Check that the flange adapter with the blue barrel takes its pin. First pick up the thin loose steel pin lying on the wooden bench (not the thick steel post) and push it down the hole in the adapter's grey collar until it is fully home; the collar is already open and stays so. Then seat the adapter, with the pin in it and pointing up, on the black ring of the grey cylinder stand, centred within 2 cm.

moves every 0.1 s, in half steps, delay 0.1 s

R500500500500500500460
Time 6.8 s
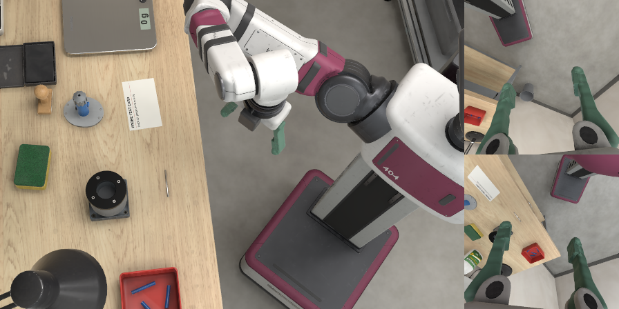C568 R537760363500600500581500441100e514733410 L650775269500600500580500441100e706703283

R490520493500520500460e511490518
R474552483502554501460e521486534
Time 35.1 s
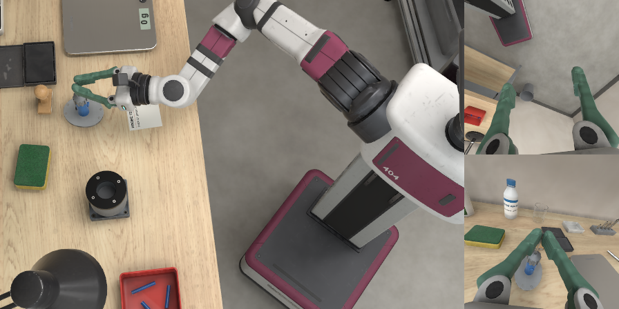C568 R448803401403520510511500599003e541777438 L650775269500600500580500441100e706703283

R500508500
R500504500
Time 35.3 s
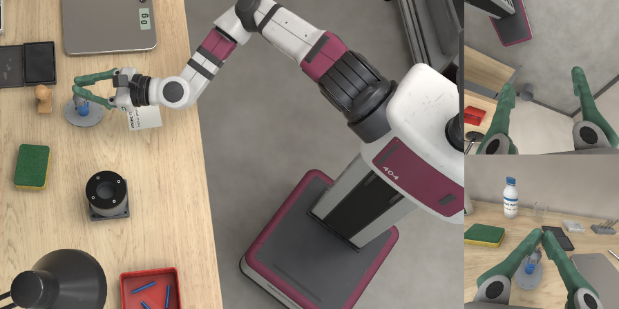C568 R448804401403520510511500599003e541778438 L650775269500600500580500441100e706703283

hold
hold
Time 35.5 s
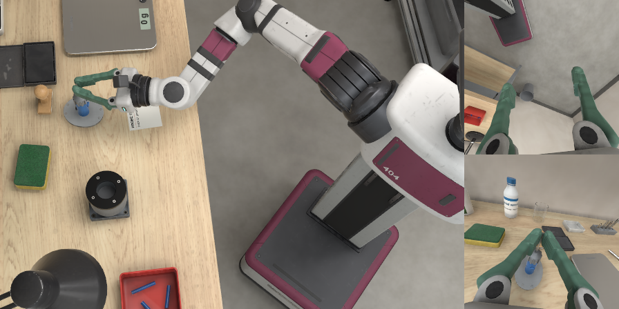C568 R449804401403520510510500599002e542778438 L651775269500600500580500441100e706703283

hold
R500502500499500497534
hold
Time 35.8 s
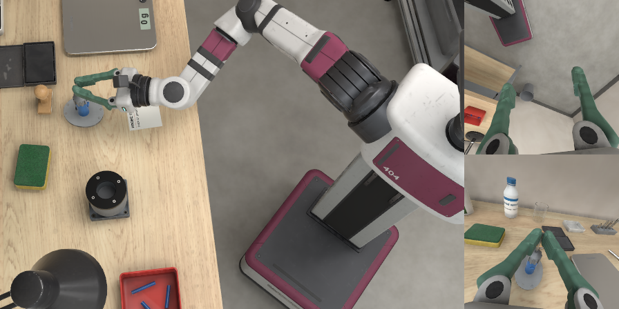C568 R449804401403521510510500599002e541778438 L650775269500600500580500441100e706703283

hold
hold
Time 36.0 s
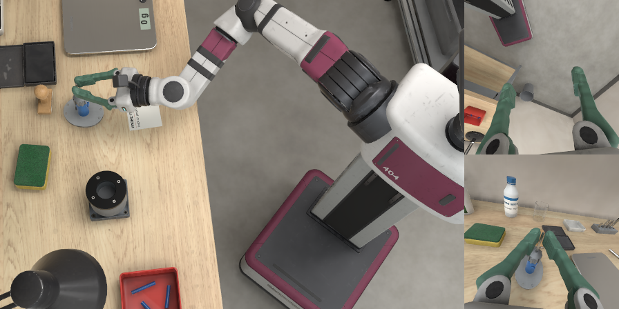C568 R448804401403521510510500599015e541777438 L650775269500600500580500441100e706703283

R500500500
hold
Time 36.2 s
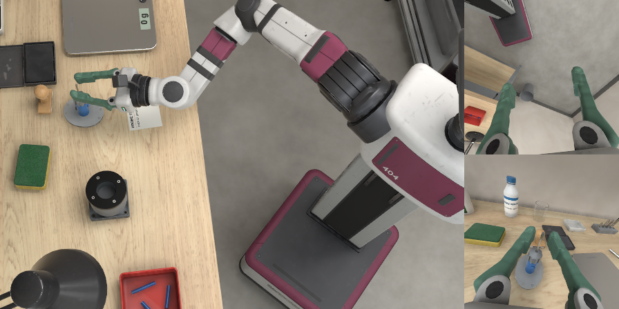C568 R448804401403521510510500599033e541777438 L650775269500600500580500441100e706703283

hold
hold
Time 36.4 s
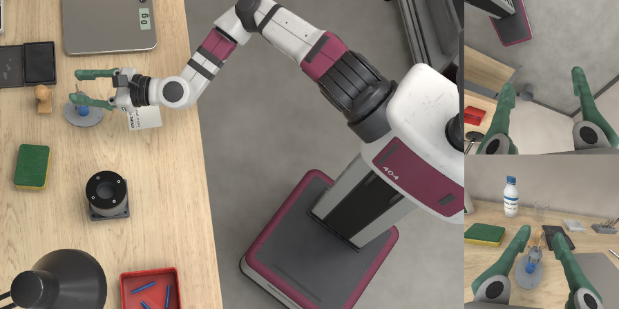C568 R449804401403521510510500599040e541778438 L650775269500600500580500441100e706703283

R499514502499506496508
R499540502498514487500
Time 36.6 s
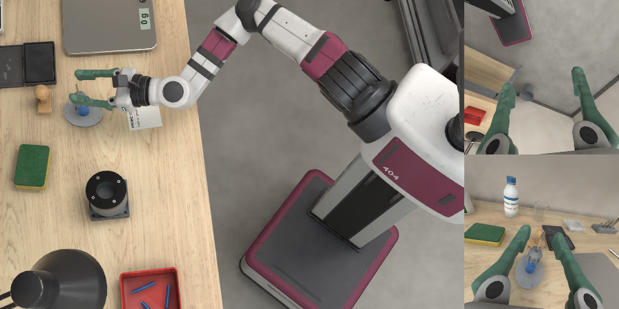C568 R448806401403522512512500599040e542779437 L650775269500600500580500441100e706703283

R500558500495518482500
R500564500496518480500
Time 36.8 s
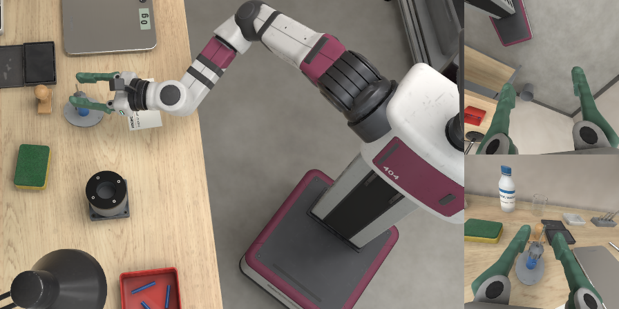C568 R448812401406529518519501598040e542786433 L650775269500600500580500441100e706703283

R500564500496518478500
R502562501494520477500
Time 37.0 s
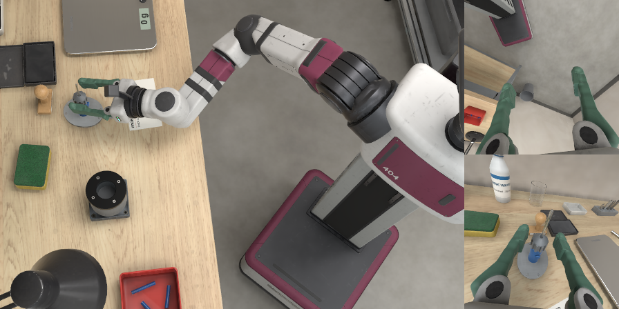C568 R448819401410537524526501597048e542792429 L650775269500600500580500441100e706703283

R502552501495516482500
R502536501498510487500
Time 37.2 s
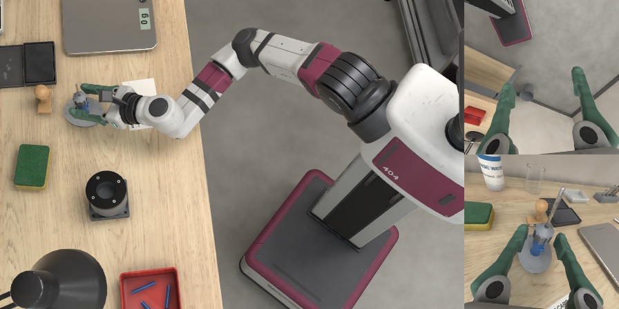C568 R448825401415544529532501595048e542796424 L650775269500600500580500441100e706703283

R502520501498506493500
hold
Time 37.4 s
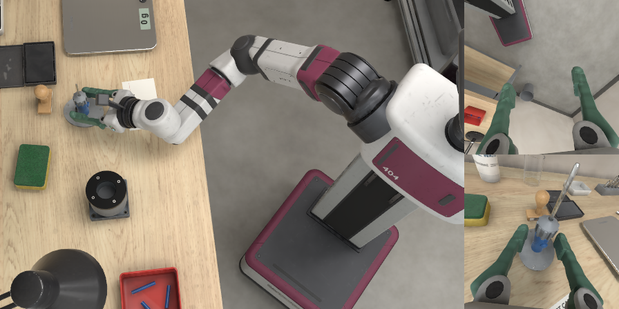C568 R448828401417547530534500594048e541797422 L650775269500600500580500441100e706703283

hold
R500500500500500500460
R500500500500500500460
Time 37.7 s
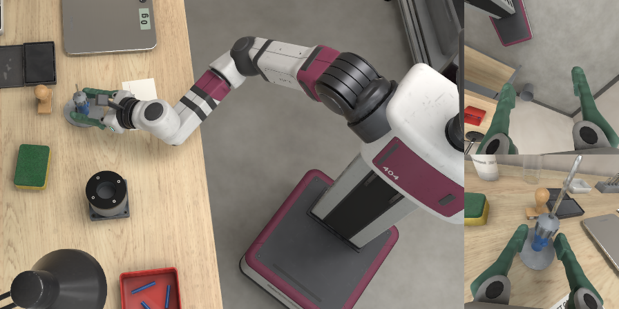C568 R449828401417547531535500594048e541797422 L650775269500600500580500441100e706703283

R500500500500500500460
hold
hold
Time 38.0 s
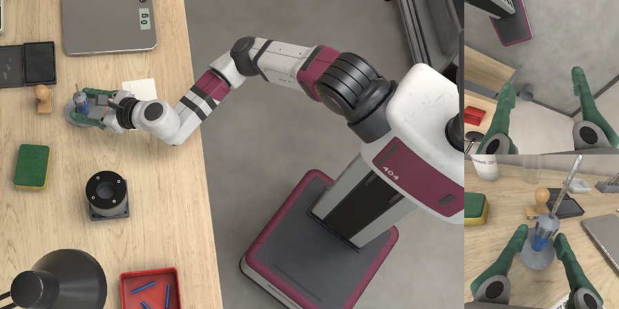C568 R449828401417547531535500594045e541797422 L650775269500600500580500441100e706703283

R500500500500500500460
R500500500500500500462
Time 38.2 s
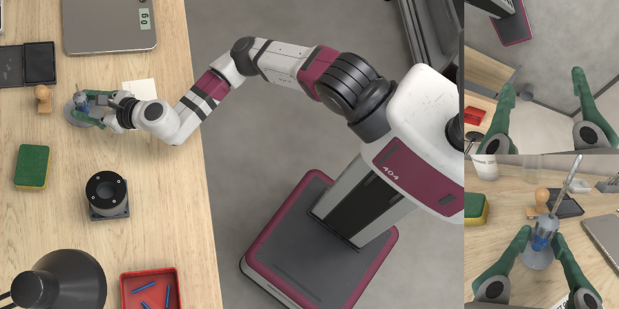C568 R449828401417547531535500594029e541797422 L650775269500600500580500441100e706703283

hold
hold
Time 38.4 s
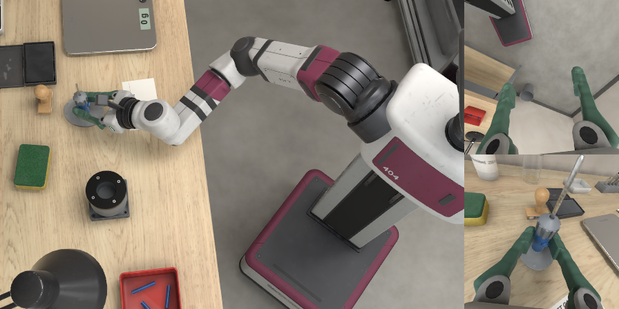C568 R448828401417547531535500594023e541797422 L650775269500600500580500441100e706703283

hold
R500498500
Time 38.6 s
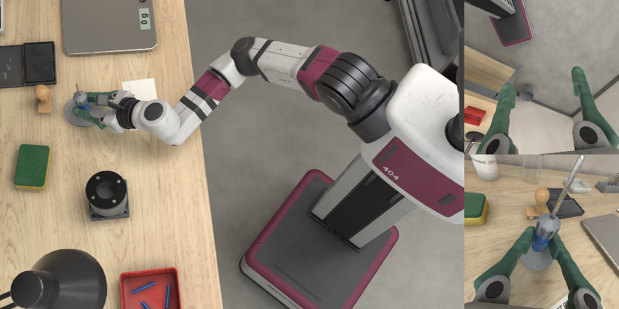C568 R448828401417547531535500594023e541797422 L650775269500600500580500441100e706703283

R500492500
R500482500
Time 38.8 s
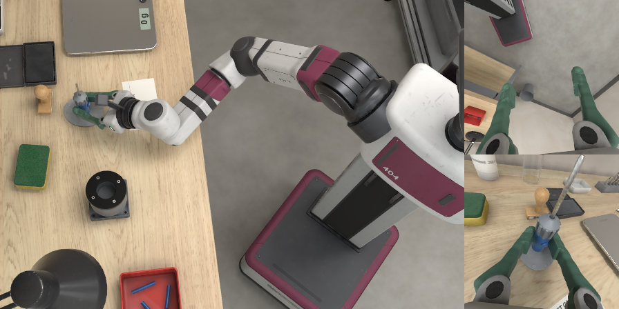C568 R448827401417547531535500594023e541797423 L650775269500600500580500441100e706703283

R501468498
R502460501
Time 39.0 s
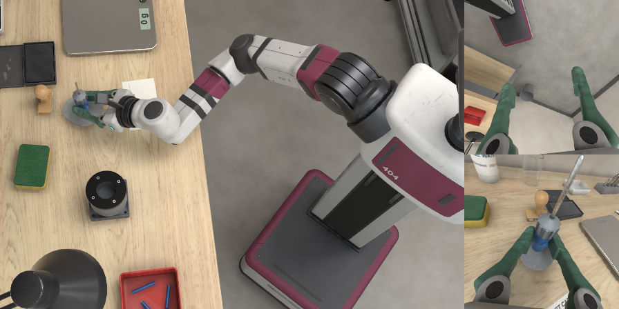C568 R448824401417547530535500594023e540794424 L650775269500600500580500441100e706703283

R502466501
R500476500
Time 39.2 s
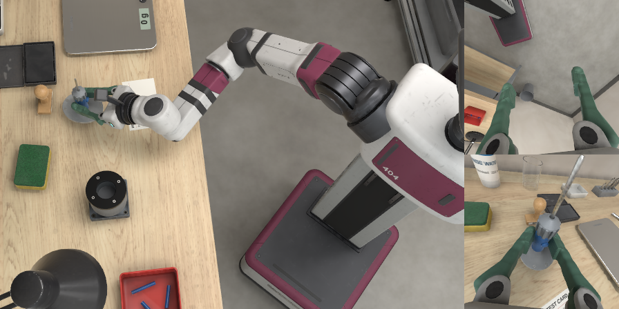C568 R449820401417547530535500594023e539791426 L650775269500600500580500441100e706703283

hold
R500496500
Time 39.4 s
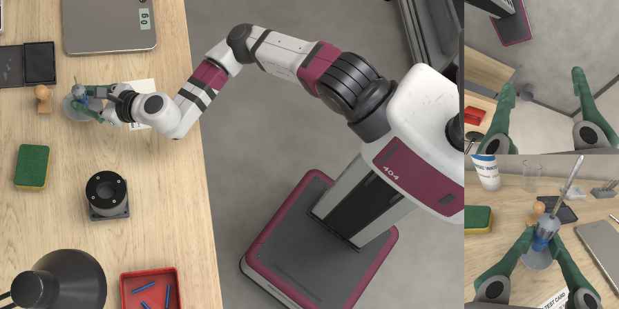C568 R449819401417547531535500594023e538790426 L650775269500600500580500441100e706703283

hold
hold
R501480496
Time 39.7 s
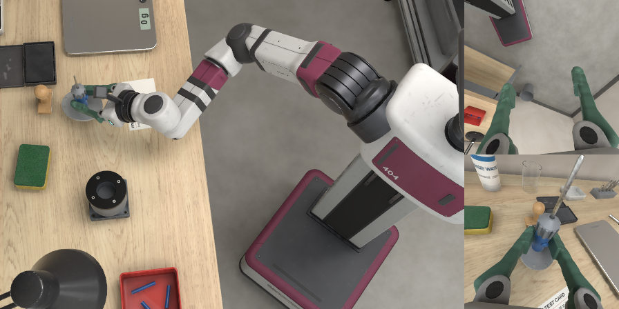C568 R449819401417547531535500594023e538790426 L650775269500600500580500441100e706703283

R505458489
R513448473
